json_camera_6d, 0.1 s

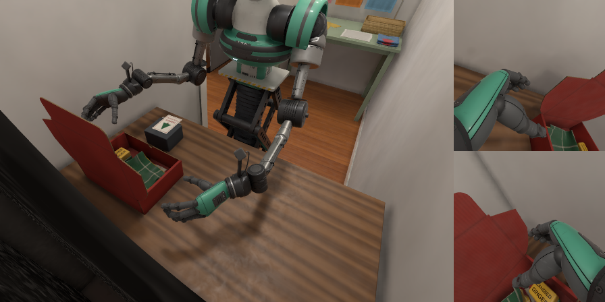R -445 -111 788, -8 94 -34, -100 -9 -3, 90, tips 15 -6 125, 21 99 126, 3 99 125, -12 100 121, -28 100 105. L -134 113 614, -91 -8 41, 37 -63 69, 90, tips 15 6 124, 21 -99 125, 4 -99 126, -12 -99 122, -28 -99 105. Base. Camera 694, 4 -71 -70
{"right": {"position": [-0.445, -0.111, 0.788], "rotation": [0.060, -0.334, -0.941, -0.995, -0.093, -0.031], "gripper": 0.090, "thumb": [0.015, -0.006, 0.125], "index": [0.021, 0.099, 0.126], "middle": [0.003, 0.099, 0.125], "ring": [-0.012, 0.100, 0.121], "little": [-0.028, 0.100, 0.105]}, "left": {"position": [-0.134, 0.113, 0.614], "rotation": [-0.204, -0.775, -0.599, 0.369, -0.627, 0.686], "gripper": 0.090, "thumb": [0.015, 0.006, 0.124], "index": [0.021, -0.099, 0.125], "middle": [0.004, -0.099, 0.126], "ring": [-0.012, -0.099, 0.122], "little": [-0.028, -0.099, 0.105]}, "base": [0.000, 0.000, 0.000]}

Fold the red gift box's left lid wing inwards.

{"right": {"position": [-0.466, -0.107, 0.788], "rotation": [-0.004, -0.423, -0.906, -0.989, -0.134, 0.067], "gripper": 0.089, "thumb": [0.015, -0.006, 0.124], "index": [0.021, 0.098, 0.126], "middle": [0.003, 0.099, 0.125], "ring": [-0.012, 0.100, 0.121], "little": [-0.028, 0.101, 0.104]}, "left": {"position": [-0.158, 0.119, 0.618], "rotation": [-0.128, -0.759, -0.638, 0.376, -0.633, 0.677], "gripper": 0.091, "thumb": [0.015, 0.006, 0.124], "index": [0.021, -0.099, 0.125], "middle": [0.004, -0.099, 0.126], "ring": [-0.012, -0.099, 0.122], "little": [-0.028, -0.099, 0.106]}, "base": [0.000, 0.000, 0.000]}
